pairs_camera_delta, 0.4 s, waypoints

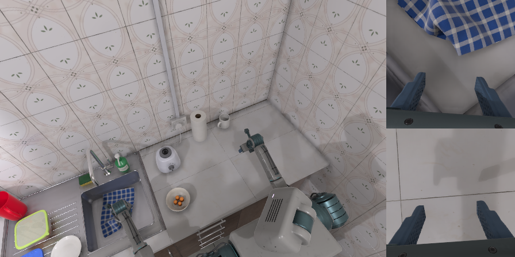R 354 139 1520, -8 32 94, 91 -36 21, 70. L -410 537 1367, -10 55 83, 33 -77 55, 67. Camera 2236, -8 -63 -77

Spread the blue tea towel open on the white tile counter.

R: position x=+0 y=+0 z=+0 | L: position x=-7 y=+10 z=+23 rotation rx=+2.0 ry=-13.0 rz=-12.6 grip=-3
